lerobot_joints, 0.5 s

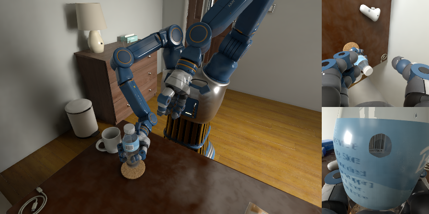R joints 20 90 20 92 148 75 -127, 618 -15 782, 96 28 0, 28 -96 0, 14, tips 0 -19 113, 15 17 114, -15 18 114. L joints -6 26 7 116 -84 21 -99, 551 101 1002, 60 -9 -79, 80 1 60, 54, tips 0 39 116, 15 -37 117, -16 -37 117. Torso joints 155. Camera 887 272 1271, -71 -41 -57, -51 86 2
{"right_j1.pos": 19.8, "right_j2.pos": 89.6, "right_j3.pos": 20.0, "right_j4.pos": 92.0, "right_j5.pos": 148.5, "right_j6.pos": 74.9, "right_j7.pos": -127.1, "right_grip.pos": 12, "right_thumb_x.pos": 0.0, "right_thumb_y.pos": -19.3, "right_thumb_z.pos": 113.0, "right_index_x.pos": 15.3, "right_index_y.pos": 17.2, "right_index_z.pos": 113.8, "right_middle_x.pos": -15.3, "right_middle_y.pos": 17.6, "right_middle_z.pos": 114.1, "left_j1.pos": -6.4, "left_j2.pos": 26.4, "left_j3.pos": 6.6, "left_j4.pos": 115.6, "left_j5.pos": -84.1, "left_j6.pos": 20.8, "left_j7.pos": -99.4, "left_grip.pos": 47, "left_thumb_x.pos": 0.0, "left_thumb_y.pos": 39.1, "left_thumb_z.pos": 115.9, "left_index_x.pos": 15.0, "left_index_y.pos": -37.2, "left_index_z.pos": 117.1, "left_middle_x.pos": -15.6, "left_middle_y.pos": -37.5, "left_middle_z.pos": 117.2, "t1.pos": 154.6}

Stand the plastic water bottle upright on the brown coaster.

{"right_j1.pos": 21.3, "right_j2.pos": 96.0, "right_j3.pos": 24.2, "right_j4.pos": 86.3, "right_j5.pos": 150.4, "right_j6.pos": 76.4, "right_j7.pos": -131.9, "right_grip.pos": 0, "right_thumb_x.pos": 0.0, "right_thumb_y.pos": -6.0, "right_thumb_z.pos": 104.5, "right_index_x.pos": 15.3, "right_index_y.pos": 8.5, "right_index_z.pos": 109.4, "right_middle_x.pos": -15.3, "right_middle_y.pos": 9.6, "right_middle_z.pos": 110.1, "left_j1.pos": -6.4, "left_j2.pos": 26.5, "left_j3.pos": 6.1, "left_j4.pos": 115.7, "left_j5.pos": -85.4, "left_j6.pos": 20.4, "left_j7.pos": -98.3, "left_grip.pos": 47, "left_thumb_x.pos": 0.0, "left_thumb_y.pos": 39.1, "left_thumb_z.pos": 116.0, "left_index_x.pos": 15.0, "left_index_y.pos": -37.2, "left_index_z.pos": 117.1, "left_middle_x.pos": -15.5, "left_middle_y.pos": -37.2, "left_middle_z.pos": 117.1, "t1.pos": 155.9}
